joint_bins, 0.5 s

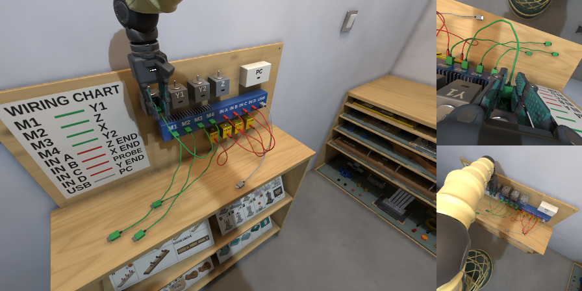R joints 145 3 25 89 -19 -62 30, 779 -34 1109, -1 -1 -100, 1 100 -1, 19. Torso joints 585. Camera 278 96 1387, 64 -42 -64, -55 -84 1

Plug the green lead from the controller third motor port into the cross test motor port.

125 129 130 124 125 126 129 0 128
